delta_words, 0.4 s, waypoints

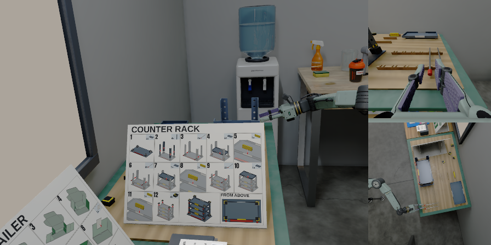R 346 559 1555, -93 31 18, 19 0 98, 24. Base. Camera 627, -2 33 94, 100 7 0

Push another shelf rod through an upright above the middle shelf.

R left 2 away 1 B500500500
